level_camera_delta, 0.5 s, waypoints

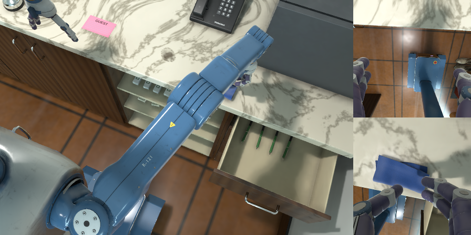R 200 910 540, -11 99 8, 97 13 -21, 28, tips 0 -23 145, 12 22 146, -12 22 147. L -401 786 650, 0 100 0, 92 0 -40, 126, tips 0 75 145, 12 -74 147, -12 -74 147. Camera 1208, 0 92 39, 100 0 0

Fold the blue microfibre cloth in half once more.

R496505506500477497492t500502501i500498501m500497501 L500500500500500500500
